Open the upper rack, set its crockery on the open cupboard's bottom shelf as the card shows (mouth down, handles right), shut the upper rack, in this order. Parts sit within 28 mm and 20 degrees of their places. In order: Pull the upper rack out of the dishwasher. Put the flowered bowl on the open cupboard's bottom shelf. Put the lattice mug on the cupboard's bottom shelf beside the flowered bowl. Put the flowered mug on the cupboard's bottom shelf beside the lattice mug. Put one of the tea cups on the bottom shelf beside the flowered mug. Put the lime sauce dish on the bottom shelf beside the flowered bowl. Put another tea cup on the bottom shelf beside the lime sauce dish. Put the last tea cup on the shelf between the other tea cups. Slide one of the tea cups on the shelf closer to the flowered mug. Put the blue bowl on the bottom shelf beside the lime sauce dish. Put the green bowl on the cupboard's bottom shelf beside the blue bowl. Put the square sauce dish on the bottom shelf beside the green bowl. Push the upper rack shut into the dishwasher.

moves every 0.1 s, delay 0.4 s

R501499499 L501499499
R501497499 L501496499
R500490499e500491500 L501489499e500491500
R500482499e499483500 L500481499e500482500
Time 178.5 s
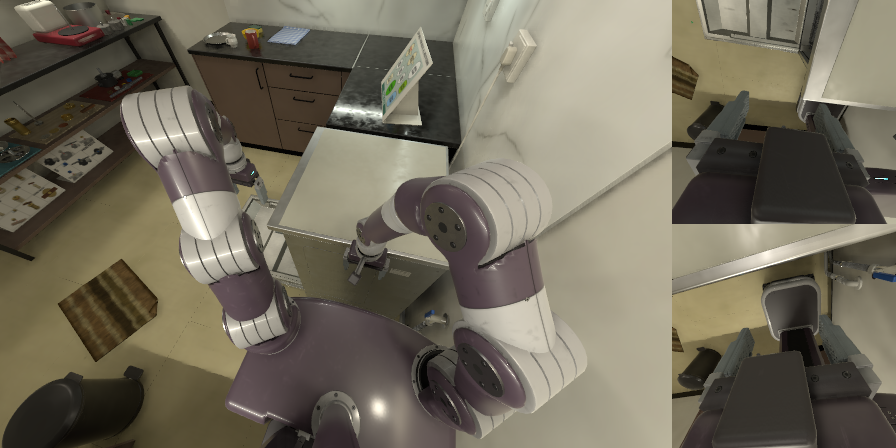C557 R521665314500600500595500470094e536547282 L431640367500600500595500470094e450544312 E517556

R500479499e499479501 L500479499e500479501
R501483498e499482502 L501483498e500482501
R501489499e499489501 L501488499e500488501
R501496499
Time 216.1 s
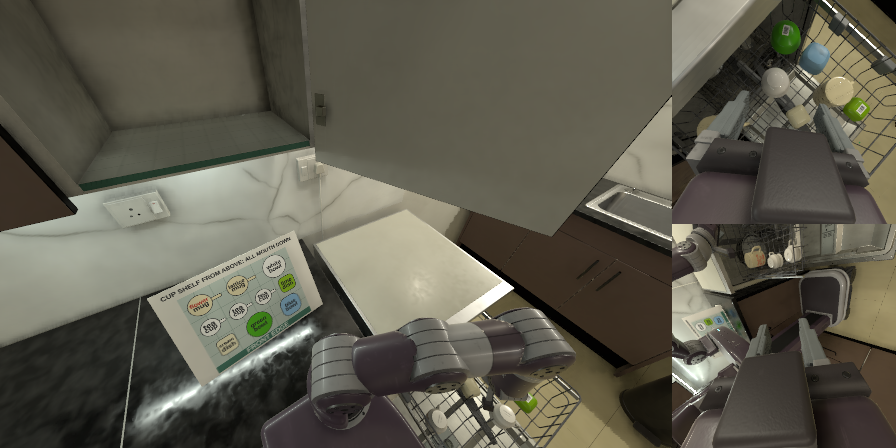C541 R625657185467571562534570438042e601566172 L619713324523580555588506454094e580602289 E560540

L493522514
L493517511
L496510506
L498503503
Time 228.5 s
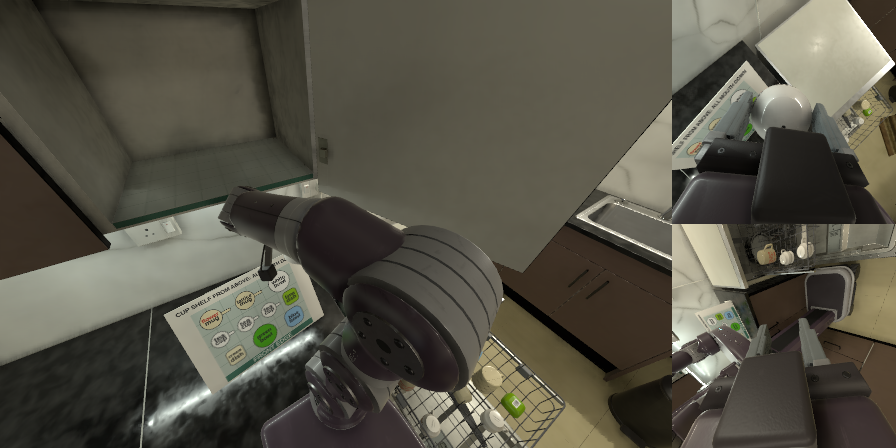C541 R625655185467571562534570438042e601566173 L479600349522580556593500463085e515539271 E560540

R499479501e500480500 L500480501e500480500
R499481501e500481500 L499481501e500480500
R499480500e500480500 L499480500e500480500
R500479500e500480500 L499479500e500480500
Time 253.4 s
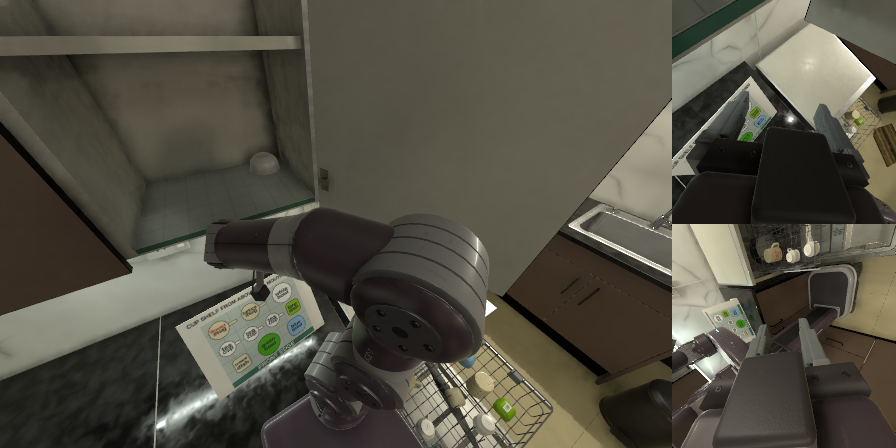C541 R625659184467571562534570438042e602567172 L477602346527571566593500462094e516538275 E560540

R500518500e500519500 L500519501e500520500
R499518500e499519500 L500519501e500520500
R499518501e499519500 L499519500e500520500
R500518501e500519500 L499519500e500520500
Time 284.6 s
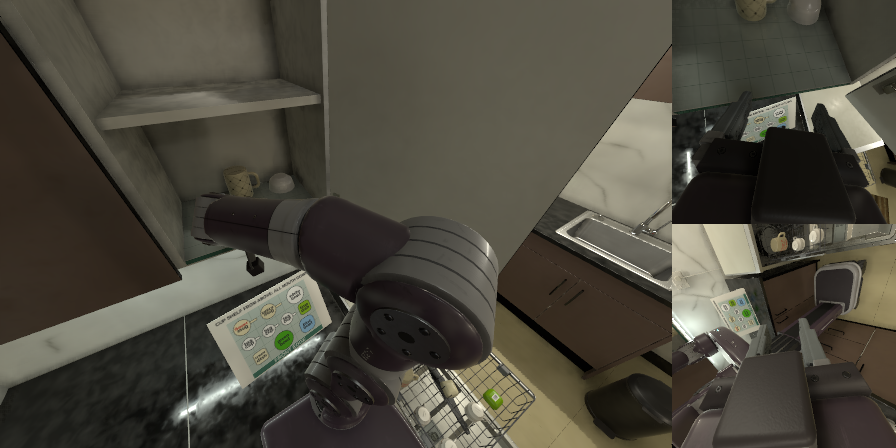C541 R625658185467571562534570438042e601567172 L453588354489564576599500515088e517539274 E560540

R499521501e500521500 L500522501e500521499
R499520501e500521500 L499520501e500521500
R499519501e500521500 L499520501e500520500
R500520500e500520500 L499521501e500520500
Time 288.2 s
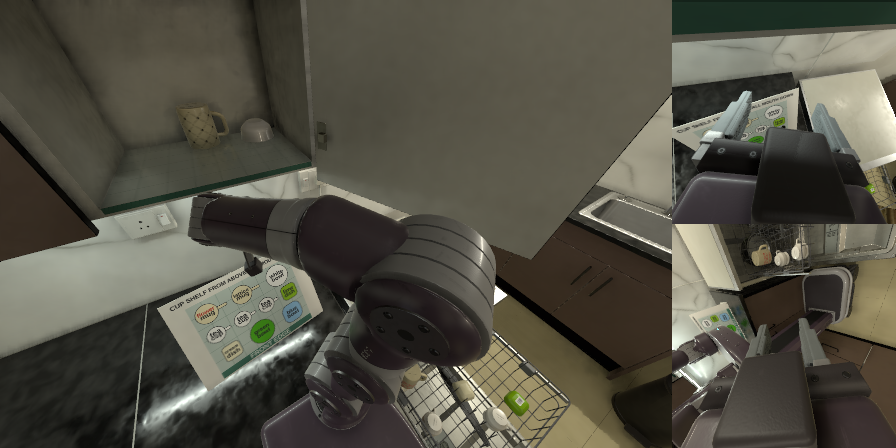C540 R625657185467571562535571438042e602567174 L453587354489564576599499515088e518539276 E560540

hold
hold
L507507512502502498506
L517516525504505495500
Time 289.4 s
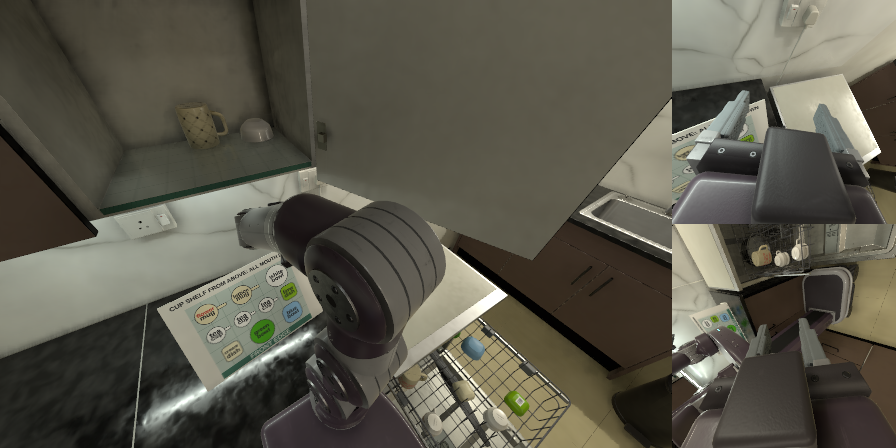C541 R625657185467571562534570438042e601567172 L472601373509555583598483501094e507538278 E560540

L556522508498502490500
L557522502496503491500e500502516
L557523496495503492500e503502515
L555523491494502493500e506504513
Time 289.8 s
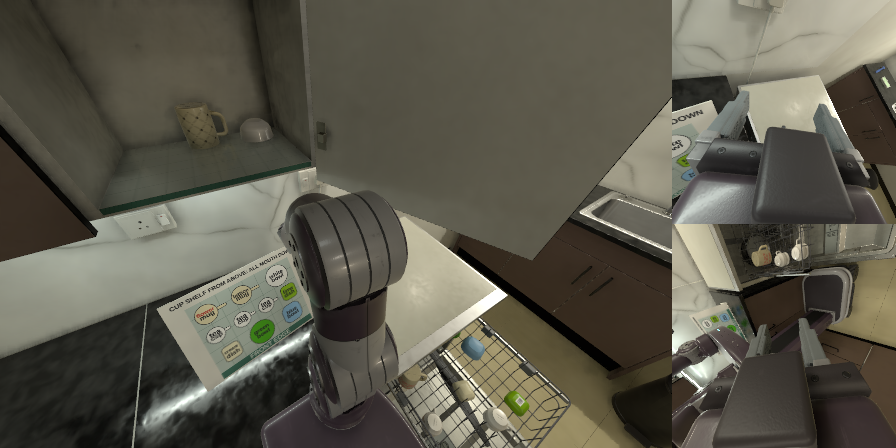C541 R625657185467571562534570438042e601567172 L494611383520550584595468496094e502538284 E560540

L556523486493502493500e508504512
L554523481493503494500
L552524476492503495500
L550524471491502496500
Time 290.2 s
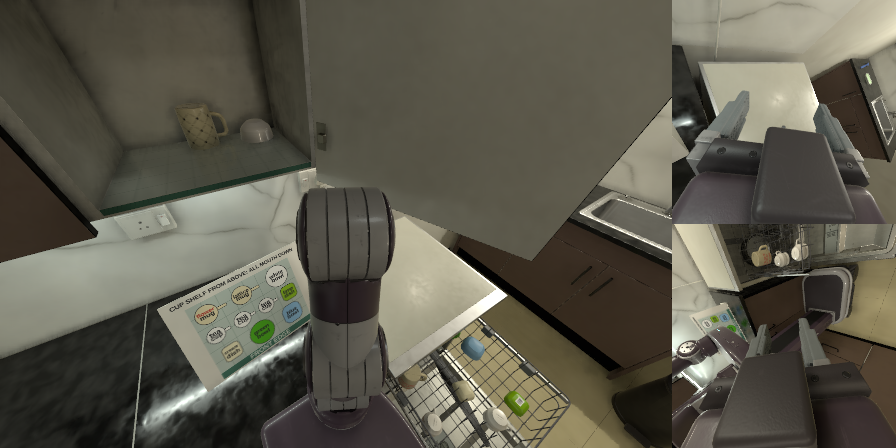C541 R625658185467571562534570438042e601567172 L519621384529552580590456496094e502540290 E560540

L547524467491502497500
L545525465492502498500
L541525462492502499500
L538526459492501501500
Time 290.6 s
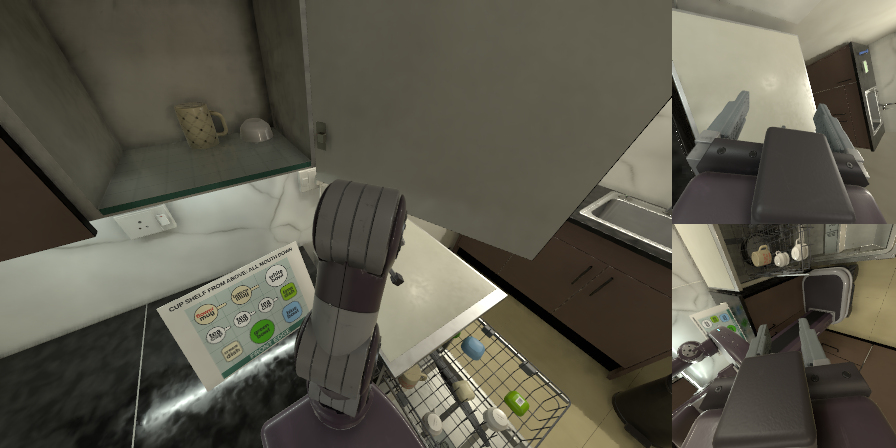C541 R625657185467571562534570438042e601567172 L543631375534559573586449500094e506541295 E560540

L534527457493500503500e530508498
L530528456494500504500e534510495
L526530455495498506500e541514491
L522532456497496508500
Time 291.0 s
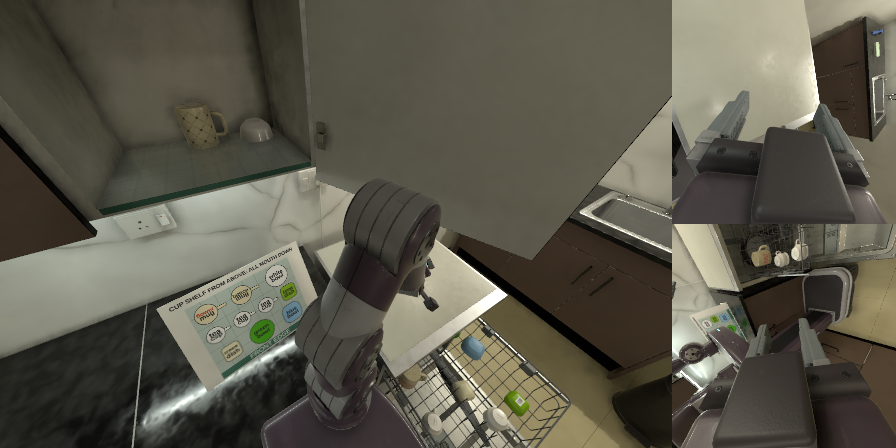C541 R625657185467571562534570438042e601567172 L562642359536567566585448506094e515543297 E560540

L518536458500495511500
L515539461503493513500
L512542466506490513500
L510546470507488513500
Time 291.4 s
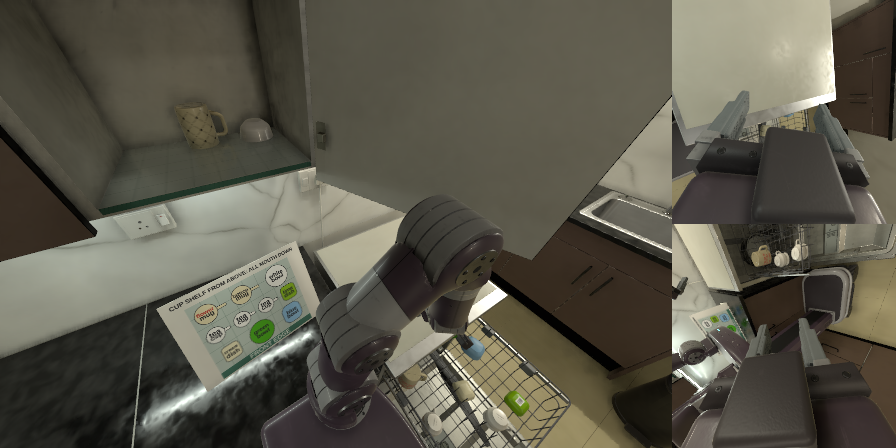C541 R625657185467571562534570438042e601567172 L575656339527574561589456513094e532548295 E560540

L507550476506487513500
L504552483505485513500
L502555489504484511500
L501557494502483509500
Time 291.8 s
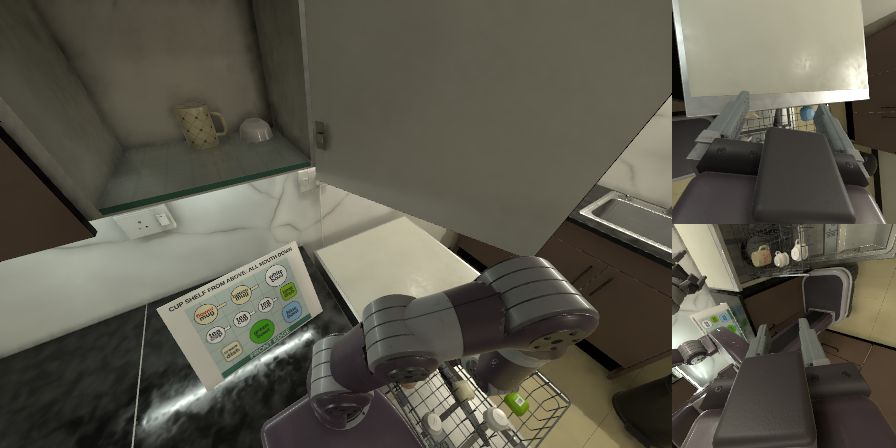C541 R625657185467571562534570438042e601567172 L581674323503573569593473524094e556563284 E560540

L499558499499482507500
L497557503497482505500
L496554506496484504500
L494550508496487502500
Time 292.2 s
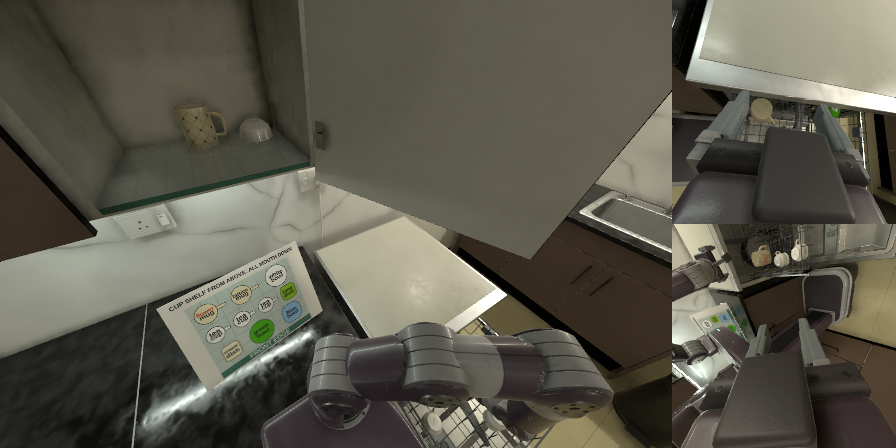C541 R624657185467571562534570438042e600567173 L583698316472565571588489545094e575592276 E560540

L492542510497492500500
L491533511498497499500
L492525509
L495517507
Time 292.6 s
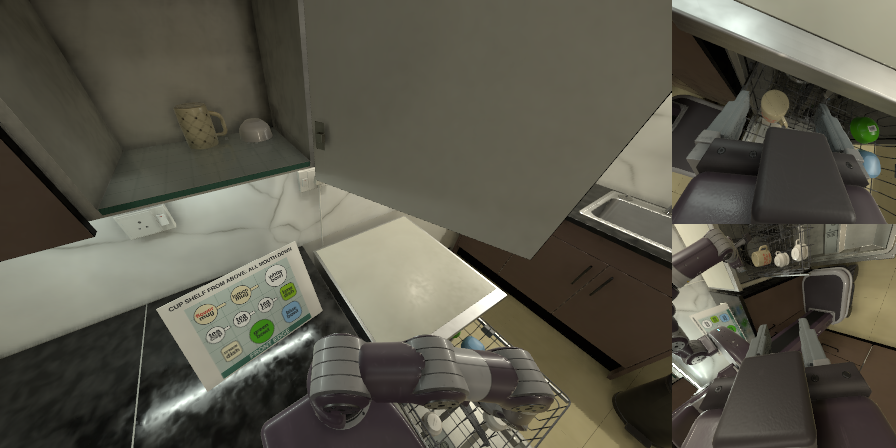C541 R624657185467571562534570438042e600567173 L582723316448563558574499568094e580622282 E560540

L497509505
L499502502500500499500
hold
hold
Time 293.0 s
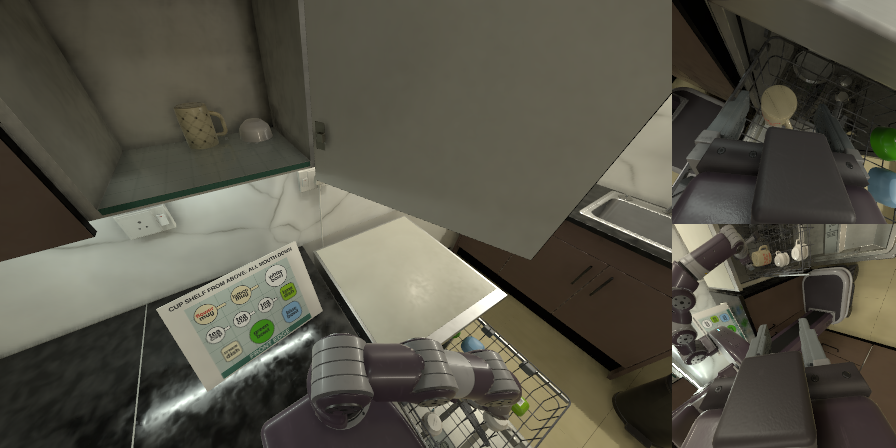C541 R624657185467571562534570438042e600567172 L579737320444564553570501572094e578639287 E560540

hold
hold
L498499501
hold
L498499500
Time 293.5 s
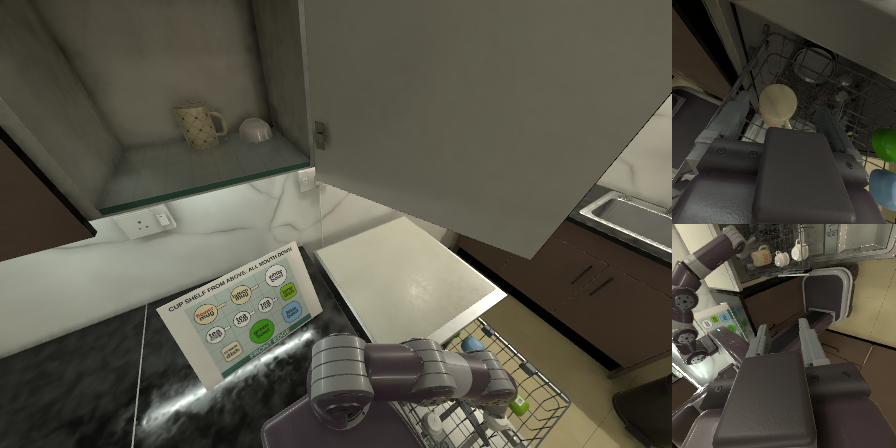C541 R624657185467571562534570438042e600567172 L579738321445564553570500572094e577641287 E560540

hold
hold
hold
R499501501 L499502500
R499507500e501509500 L499508500e500509500
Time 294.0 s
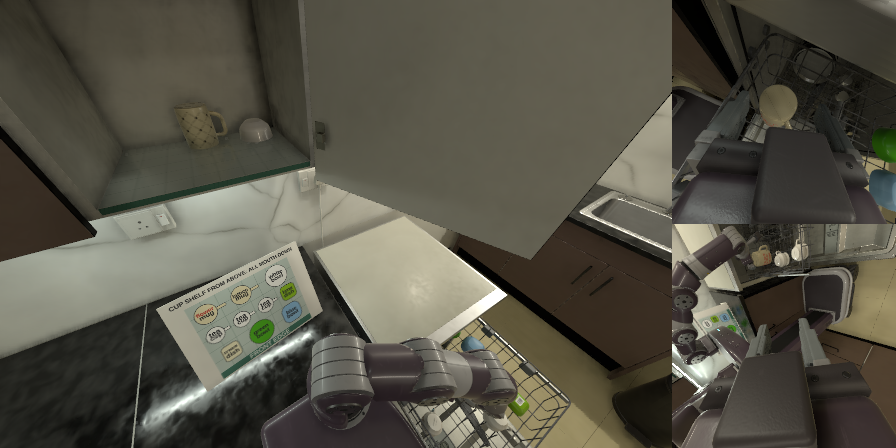C541 R624657185467571562534570438042e600567172 L578738321445564553570500572094e577641287 E560540

R498513500e500516500 L499514501e501515500
R498514501e500516500 L499514501e501515500
R499509501e500511500 L499509500e500510499
L499503500
R498499500
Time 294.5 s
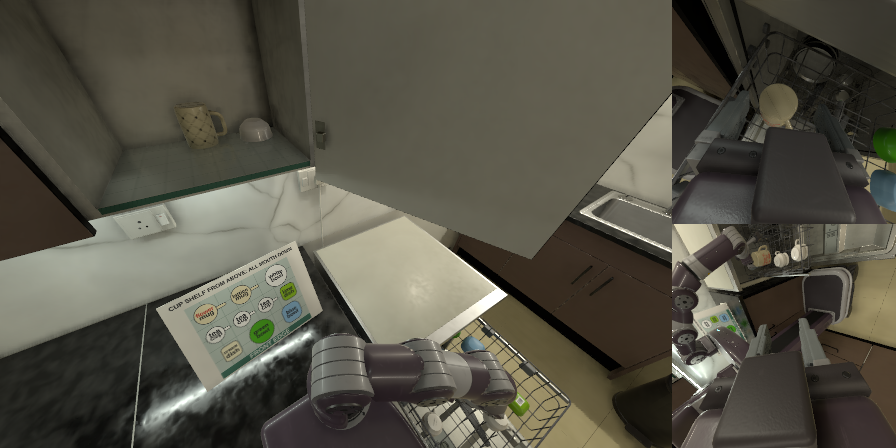C541 R625658185467571562534570438042e601567172 L579739320445564553570500572094e577641287 E560540

hold
hold
hold
L495503501500498500500
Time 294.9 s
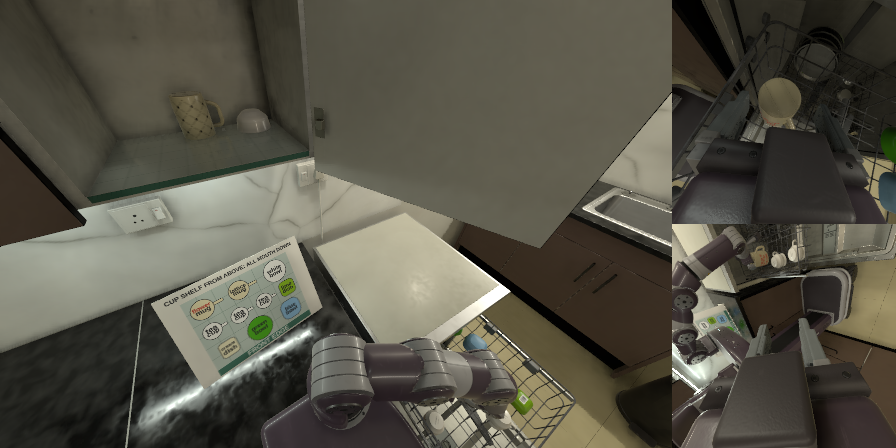C541 R624657185467571562534570438042e600567173 L578738321445564553570500572094e577641287 E560540

L492507503500497500500
L490511504500497500500
L491514505500497500500
L492515505
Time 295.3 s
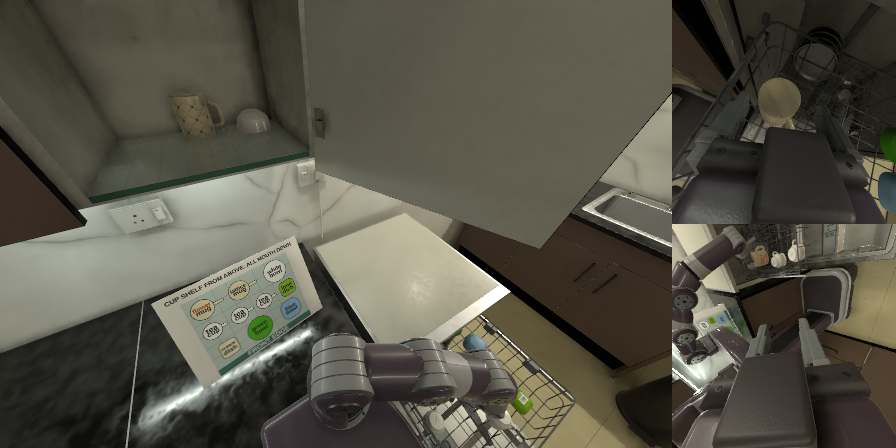C541 R624657185467571562534570438042e600567172 L578739321445564553569500572094e577641287 E560540

L493514504
L494512504
L496510504
L497505502
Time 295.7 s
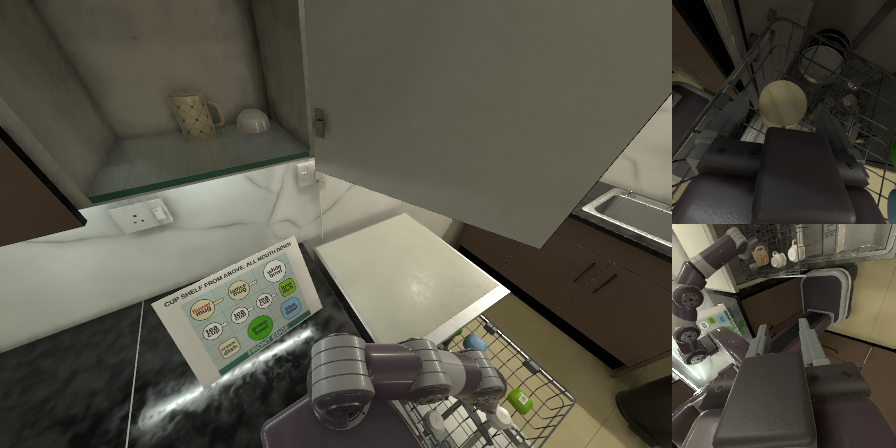C541 R624657185467571562534570438042e600567172 L575744323442564550566500575094e576646290 E560540

hold
L499500500
hold
hold
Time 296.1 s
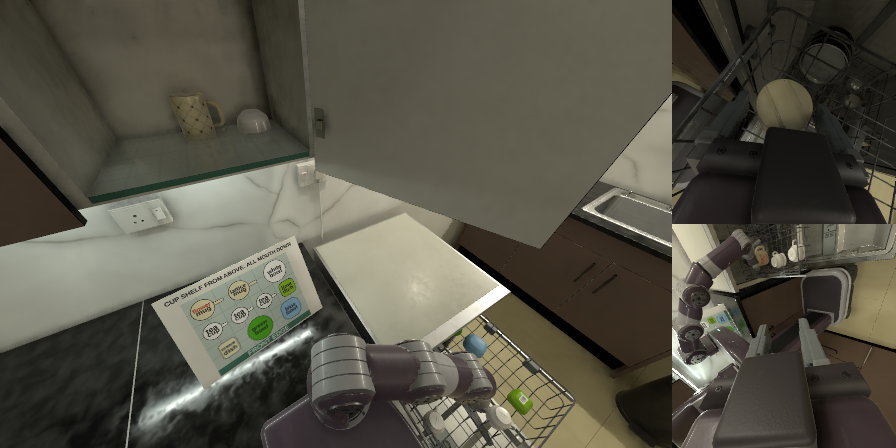C541 R624657185467571562534570438042e600567172 L573749324442564550566500575094e573652291 E560540

L499499500500500499460
L499499500500500499460
L499499501500500500460
L499499501500500500490
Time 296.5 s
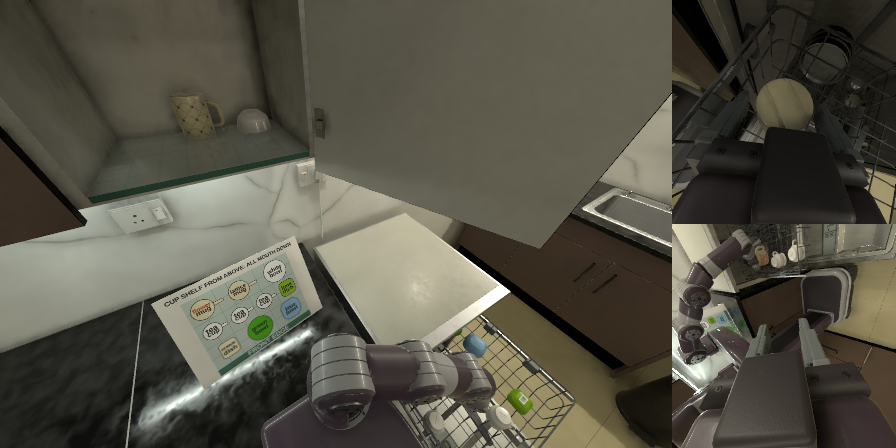C541 R624657185467571562534570438042e600567172 L573750324442564551566500575094e573653291 E560540

L499499500500500500490
L499499500500500500490
hold
hold
L502493498
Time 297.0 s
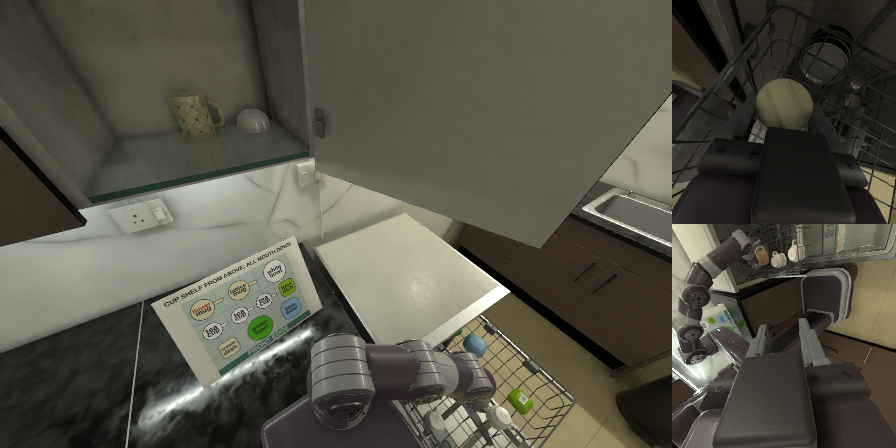C541 R624657185467571562534570438042e600567172 L573749324443564551566500575073e573652291 E560540

L504485496
L507477494
L509471491
L511465489
L511461489
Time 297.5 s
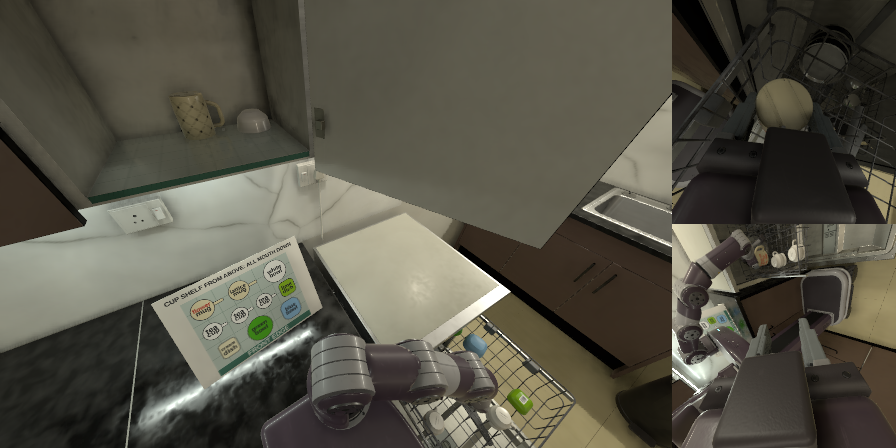C541 R624657185467571562534570438042e600567172 L574748323443565551566500575073e573651290 E560540

L511460487500500500500
L510459483500500499500
L506457476498502498500
L500455471497503497500
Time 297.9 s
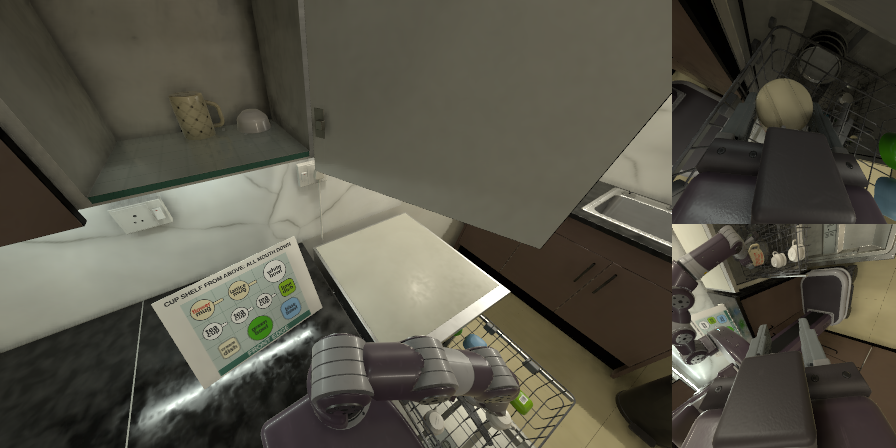C541 R624657185467571562534570438042e600567172 L578734319443565551566500575073e578638288 E560540

L492452469496503496500
L485449472495503496500
L478448480495501497500
L473447488495500498500
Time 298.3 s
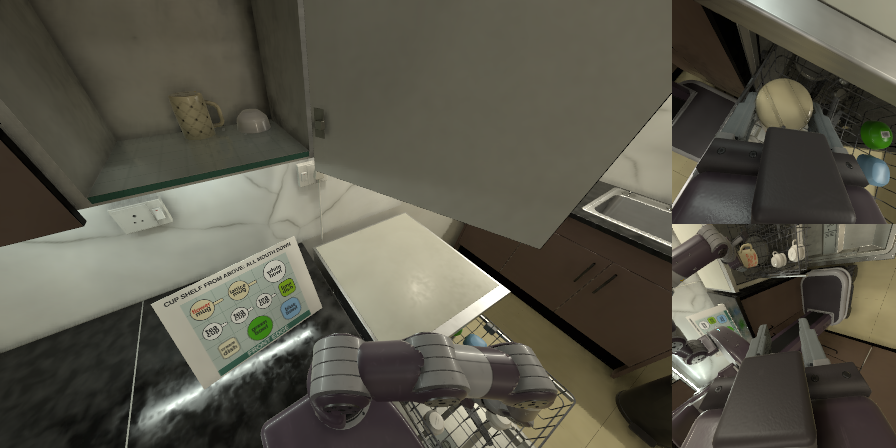C541 R624657185467571562534570438042e600567172 L582717310447568551569499573073e580620282 E560540

L469448498495500499500
L465449506495498499500
L462452513496497500500
L460455518497497501500
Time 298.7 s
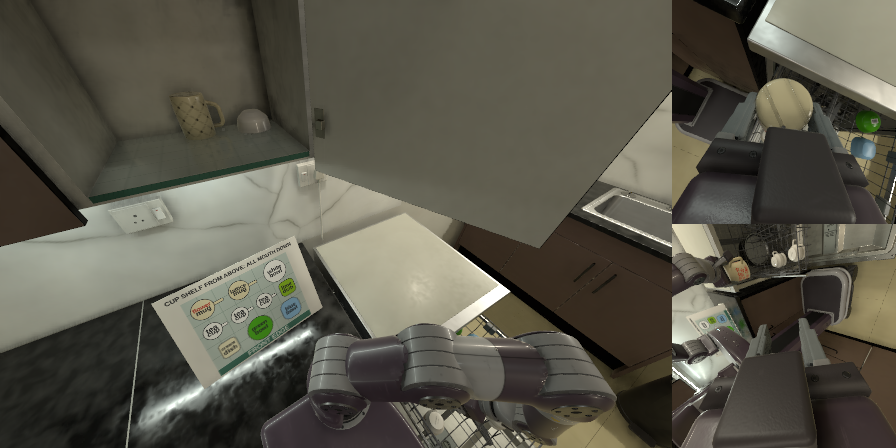C541 R624657185467571562534571438042e600567173 L575695300454575548571500570073e575592275 E560540

L459458522497496501500
L457461525497495502500
L455464527497495503500
L453467527497494503500
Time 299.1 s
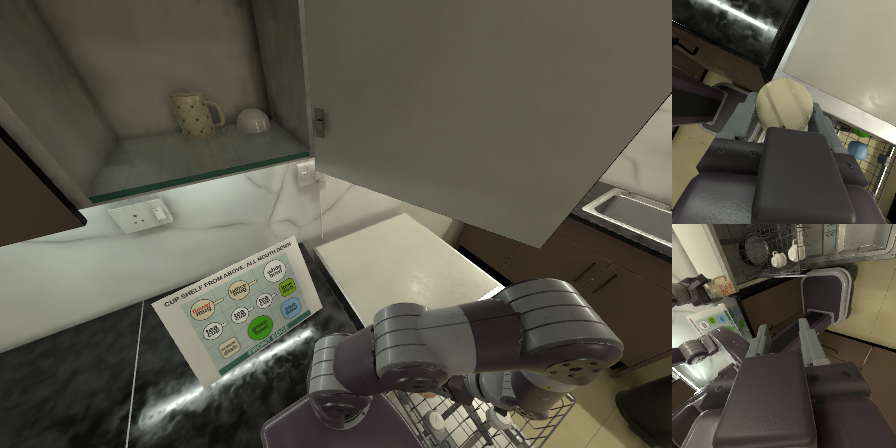C541 R624657185467571562534570438042e601567173 L560673303455579541570503571073e561567279 E560540

L451469527497493504500
L449470526497493504500
L448472524497492504500e454489504
Re498500501 L447473521497491505500e458493499
